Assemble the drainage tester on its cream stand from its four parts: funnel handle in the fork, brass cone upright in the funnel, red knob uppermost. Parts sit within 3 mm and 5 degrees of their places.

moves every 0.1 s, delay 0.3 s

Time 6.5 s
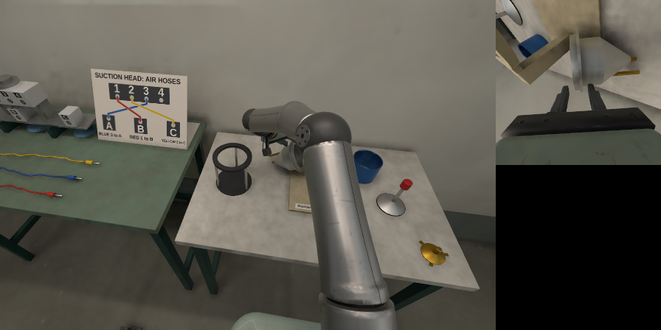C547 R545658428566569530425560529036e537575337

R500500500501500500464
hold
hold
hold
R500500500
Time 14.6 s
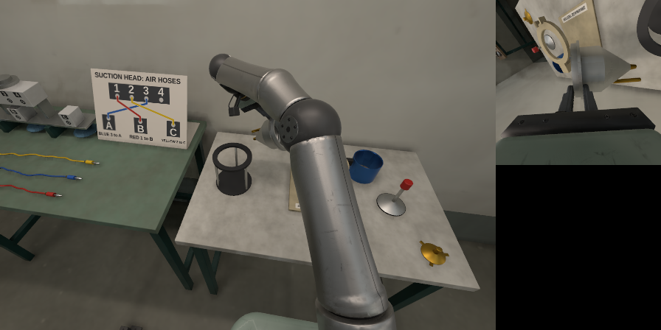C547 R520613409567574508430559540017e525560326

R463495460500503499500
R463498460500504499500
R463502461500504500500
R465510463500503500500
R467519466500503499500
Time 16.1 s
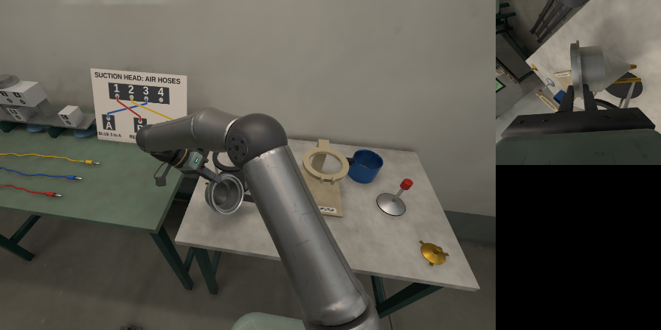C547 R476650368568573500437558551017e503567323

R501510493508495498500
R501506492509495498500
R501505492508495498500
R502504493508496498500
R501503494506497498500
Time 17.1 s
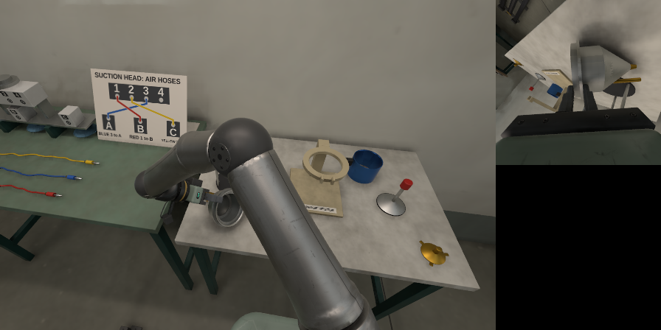C547 R477662362569567526432549555017e498564318

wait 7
R500500500500500500519
hold
hold
hold
hold
hold
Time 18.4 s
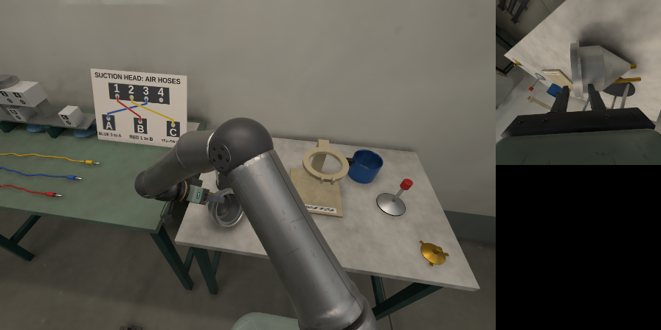C547 R477662362569567526432548555036e498564318

R494495497499500500500
R488489494
R479481491
R474475489500499500500
R477478490500496504500
R486486494500493508500
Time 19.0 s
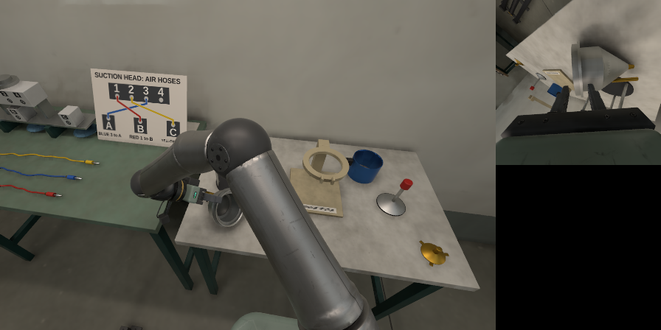C547 R473658361569567525432549555036e496563316

R498495498499490511500
R506503501500488512505
R511506501501487512500
R512506500501487512500
R513506499501487512500
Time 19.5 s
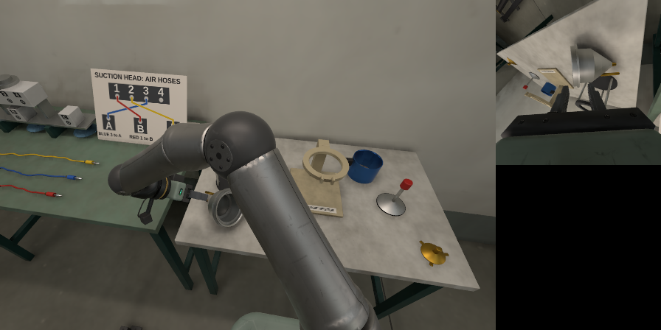C547 R466651357556576533420540545036e502553311

R515506500501487512500
R515505500501487512500
R515504500502487512500
R515504500502487512500
R516504499502487512505
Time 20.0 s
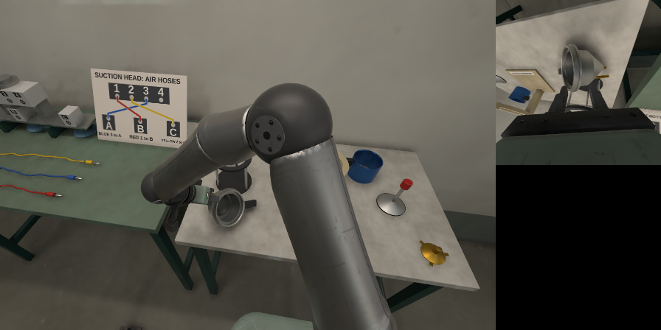C547 R473654357528584546405519523041e517541304

R516505498502487512500
R515505498502487512500
R516505499501487511500e527495498
R516506498501487511500e539501509
R515506498502487512500
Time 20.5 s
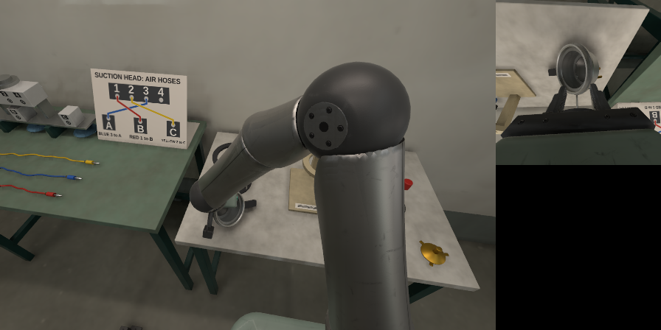C547 R482657357496585552400496499046e529533297

R514507498502486512500
R513507498502486512500e573526524
R511507499503487512500e582538524
R508508500504487513500e591555523
R506509500505487513500e595572518
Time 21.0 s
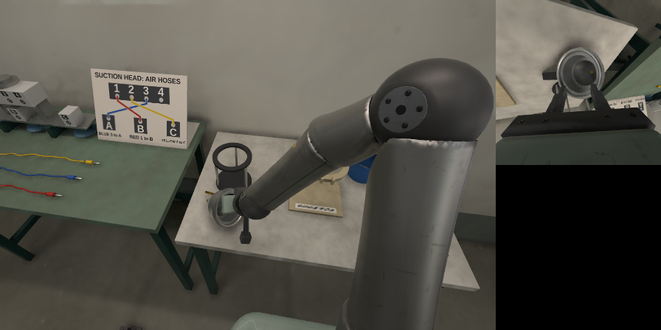C547 R490661356465580549407475474046e558539306

R503511501505489512500e584581511
R499513502505491510500e564579505
R495513504503494507500e535557505
R494510505502497503500e513532506
R495505503
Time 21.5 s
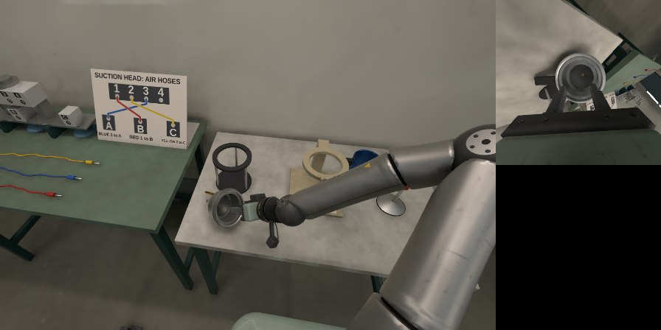C547 R494666355438565543423459452046e601576314

hold
R500500500
hold
R499501501
R495504504e500509505
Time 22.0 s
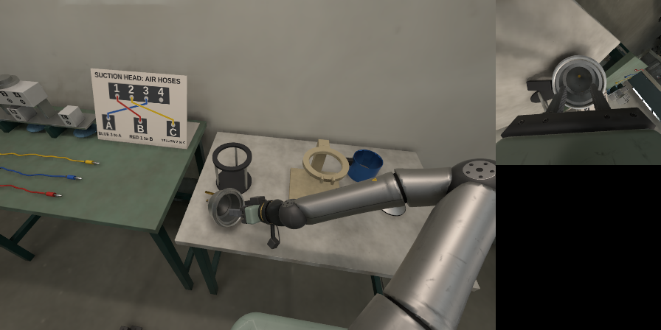C547 R492669357434562542427457448046e604584316

R490508508499500501500e499519510
R484512513e497528515
R480515516e491535519
R479516515e490535518
R481515512e490532515
R486511509e493524510
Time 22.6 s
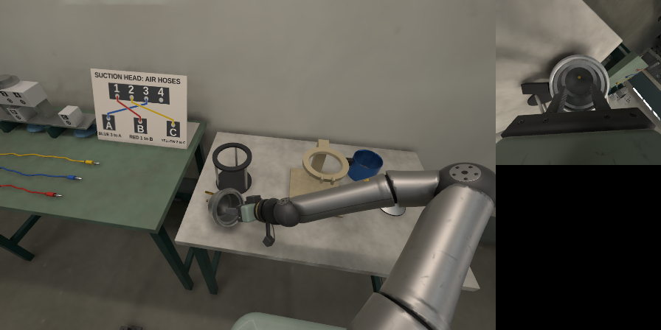C547 R486674361433561542427456448046e602596322

R491507506500500501533e494517506
R495504504e500512502
R498502502500500500500e502509500
hold
hold
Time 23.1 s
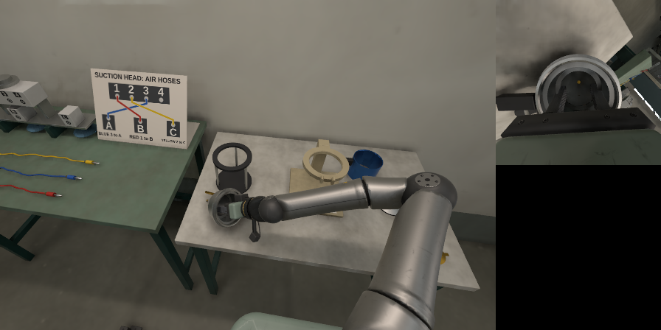C547 R478680367432561542427455448063e599608327

hold
hold
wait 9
R500493501
R500484501
R498471500
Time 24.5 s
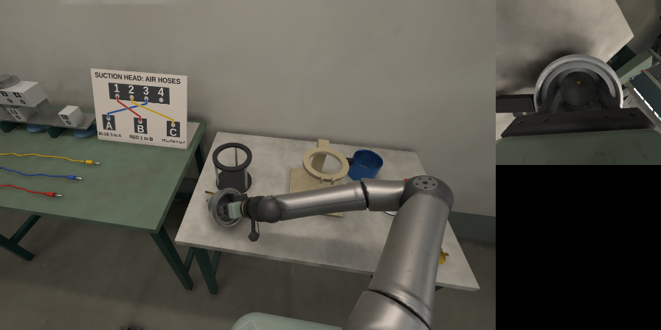C547 R478680367432561542427455448068e599609327

R499462500
R502455501500501500500
R505452501498502500500
R508451501495505501500
R511453501492508501500
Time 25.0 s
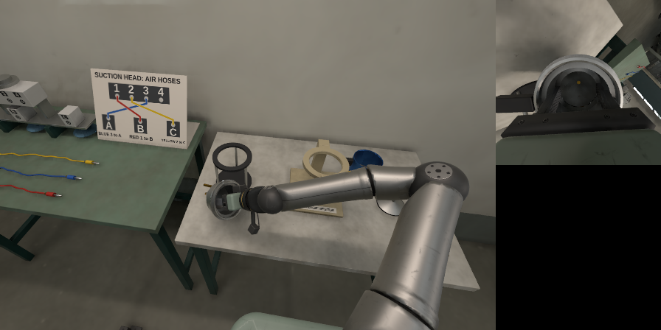C547 R478664367433562542427455449067e597590324

R514460502489510501500
R515468504489511501500e469433462
R513476505491509501500e477456470
R510481505493507501500e496483483
R508484504494506502500e513503492
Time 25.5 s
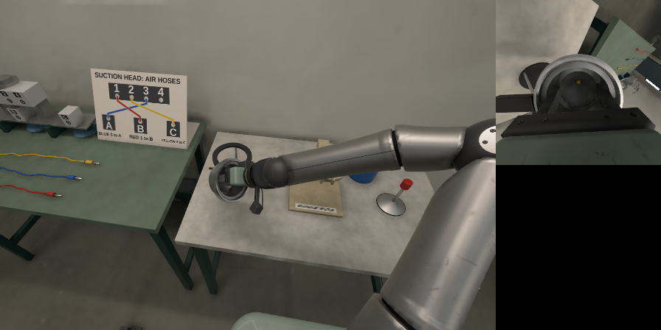C547 R485642368439568540421447469068e586552307

R509484503494506501500e520510496
R512479503492508501500e523513495
R515474503489511502500e523512492
R516472504488512502500e518509492
R516472505487512502500e512504493
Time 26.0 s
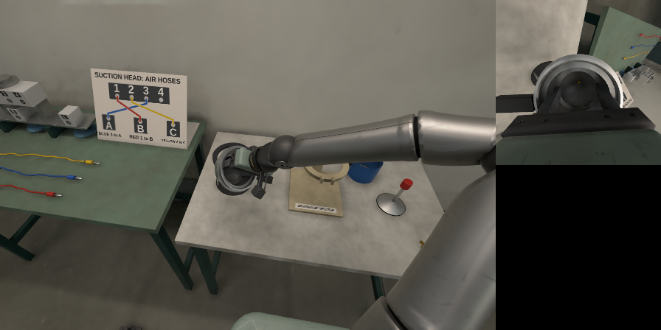C547 R490632370443573538419443488068e592552302

R516473504488512502500e507500493
R517475504488512501500e504498492
R518477505488512501500
R520478506488513501500
R522480505489513501500
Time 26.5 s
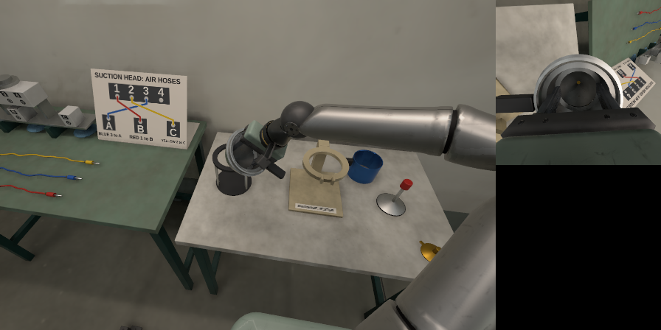C547 R499618372449580532422442521068e598554297

R523483505489513500500
R524486506489514500500
R525488508490514500500
R527491508490514499500
R528494508490515499500
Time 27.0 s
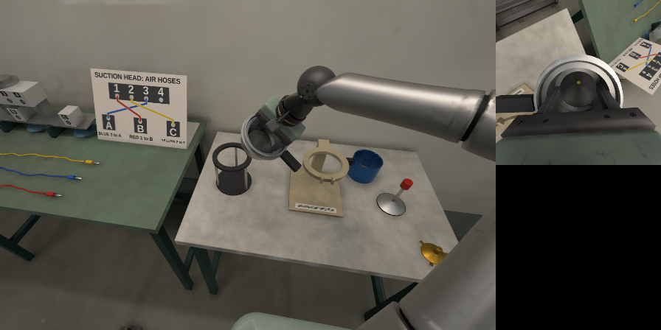C547 R511608374455586525431449552068e598551293

R528497507490515499500
R529499507490514498500
R530499507491514498500
R529499507492515498500
R530500507491515498500
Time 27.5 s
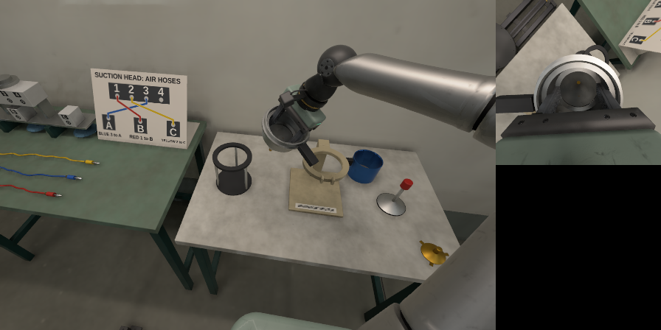C547 R526606378463591518449464578069e596548292

R529500508491515498500
R529500508492515497500
R530499508492515497500
R531499508492515497500
R532499507492515497500
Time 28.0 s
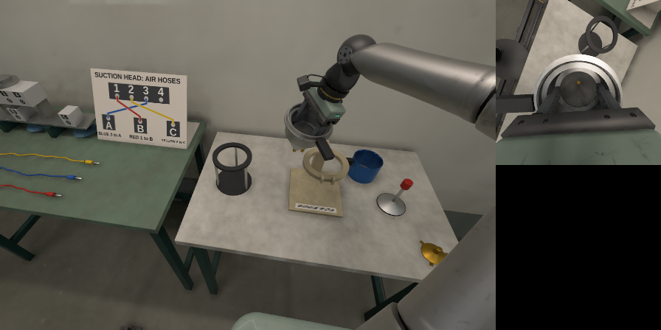C547 R542606383472595512473480594069e593547293

R531499507493515497500e499504508
R531500507493515496500e499505509
R527505506494513497500
R520509505495510498500
R512510503497505498500
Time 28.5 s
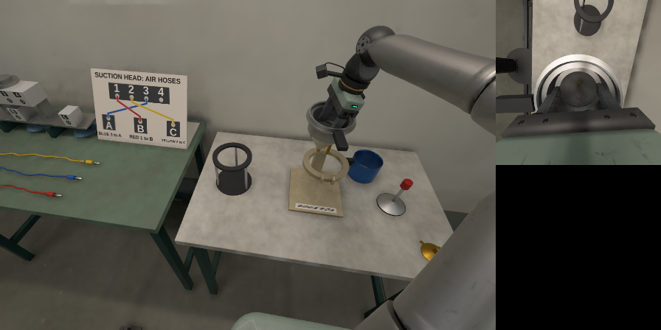C547 R560607387480598504501496600069e592549297

R504509501499502499500
hold
R501500500
R500498500
hold
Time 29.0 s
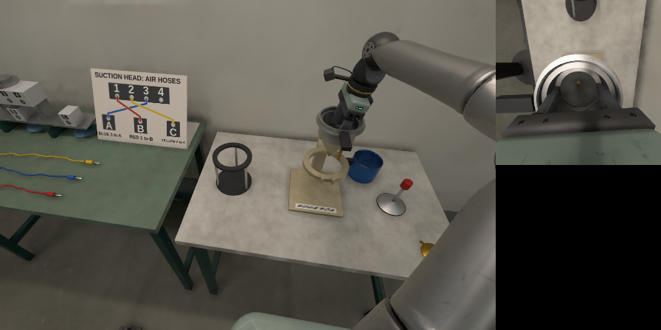C547 R566612389482598502511500599069e592551299

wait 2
R499505500
R499514500
R499524500501500500500
R499530499
R499535499
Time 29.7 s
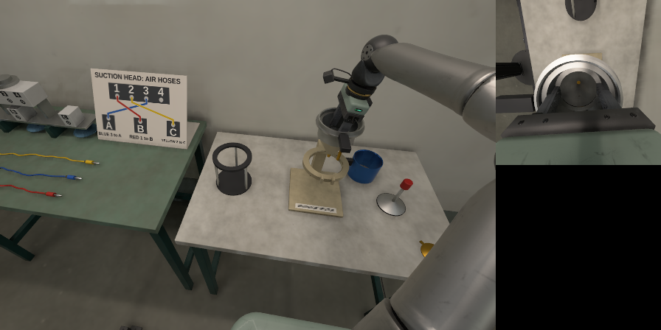C547 R565615389482598502511500599069e593551300

R499538500e509513506
R499535500e509513507
R500531500500500500500e506511506
R500524499e504508505
R500519499e504507503
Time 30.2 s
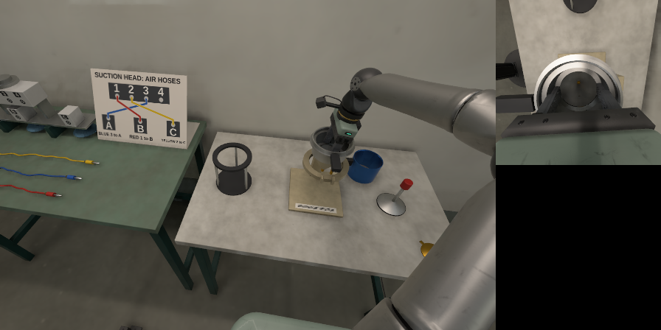C547 R565635389482598503511499599069e597557302

R500517499
R499520499
R500515499
R500511499
R500508500
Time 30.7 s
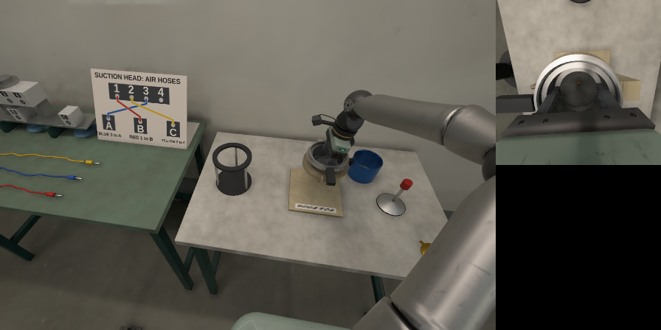C547 R565648388482598503511499599069e599561305

R500505500
R500502500
hold
hold
hold
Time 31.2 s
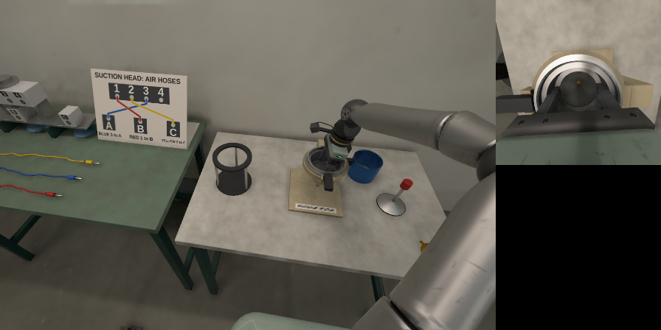C547 R565652388482598503511499599069e599563306

R500500500500500500490
R500500500500500500490
R500500500500500500491
hold
hold
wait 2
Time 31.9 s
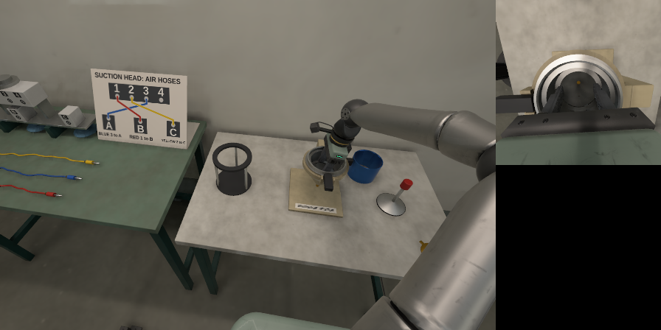C547 R565652388482598503511499599049e599563306

hold
R501491500
R502481500
R503470500
R504463499500501500500
R511465494500506499500
R517474487501512498500e499480477
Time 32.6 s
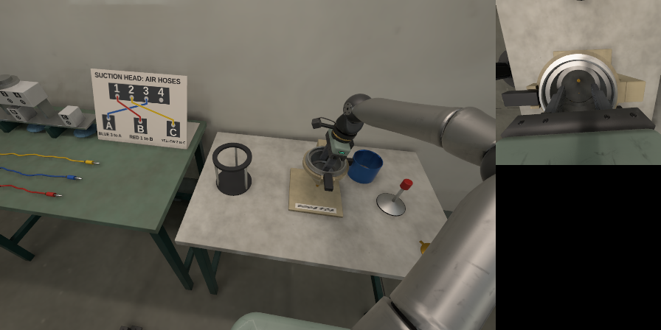C547 R565645388482598503511499599049e598560304

R521487481501516497500e499480473
R522496479501517496500e497480474
R523500480501517496500
R524500481501518496500
R524500480502518497500
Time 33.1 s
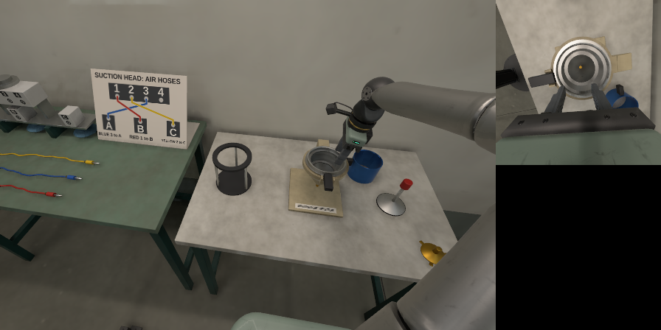C547 R574633381488599508533496594049e597549292

R523499480502517497500
R524499480502517497500
R523499481503517497500
R523500480503518498500
R523500480503518498500
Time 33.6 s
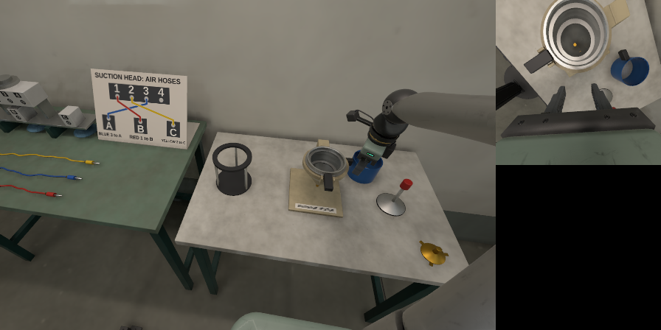C547 R588633370498599514562490578049e592539279

R523501481504517498500
R523500480504517498500
R523501481504517498500e488491486
R521501482504517498500e488492487
R521501481505517498500
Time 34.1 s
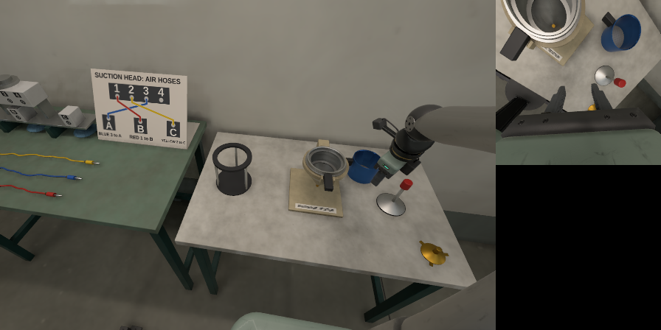C547 R600633359508598520584482551049e584532270

R521501480505517498500
R521503480505517499500
R521505481506517499500
R520508482507517499500
R518510483507517499500
